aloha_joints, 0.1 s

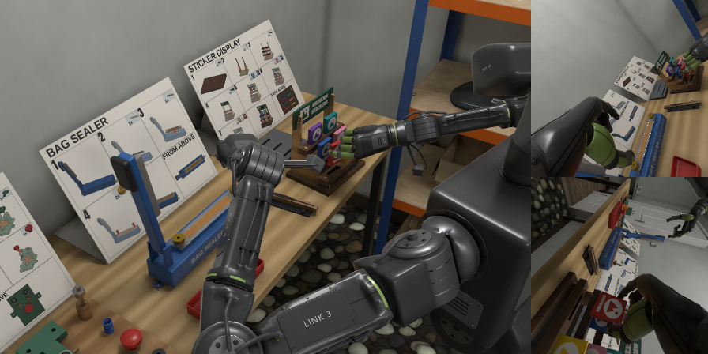R joints 66 66 -87 113 22 -4 -16, 539 -172 127, 90 12 -42, -7 99 12, 29, tips 15 17 124, 15 77 126, 7 45 62, -10 43 56, -22 42 51. L joints 63 78 -37 132 76 -60 24, 439 235 299, 39 -11 -91, -78 48 -39, 41, tips 15 -8 124, 14 -85 125, 6 -43 74, -10 -41 66, -21 -39 60. Torso joints 381. Base. Camera -242 778 946, 60 -53 -60, -66 -75 0
[1.108, 1.357, -0.648, 2.304, 1.319, -1.043, 0.419, 0.43, 0.015, -0.008, 0.124, 0.014, -0.085, 0.125, 0.006, -0.043, 0.074, -0.010, -0.041, 0.066, -0.021, -0.039, 0.060, 1.158, 1.151, -1.510, 1.976, 0.378, -0.066, -0.277, 0.30, 0.015, 0.017, 0.124, 0.015, 0.077, 0.126, 0.007, 0.045, 0.062, -0.010, 0.043, 0.056, -0.022, 0.042, 0.051, 0.381, 0.000, 0.000, 0.000]

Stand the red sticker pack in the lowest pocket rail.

[1.108, 1.357, -0.648, 2.304, 1.319, -1.044, 0.419, 0.43, 0.015, -0.008, 0.124, 0.014, -0.086, 0.125, 0.006, -0.043, 0.074, -0.010, -0.041, 0.066, -0.021, -0.039, 0.060, 1.284, 1.154, -1.683, 1.924, 0.362, 0.025, -0.343, 0.15, 0.016, 0.030, 0.122, 0.017, 0.063, 0.124, 0.007, 0.045, 0.062, -0.011, 0.043, 0.056, -0.021, 0.041, 0.052, 0.381, 0.000, 0.000, 0.000]
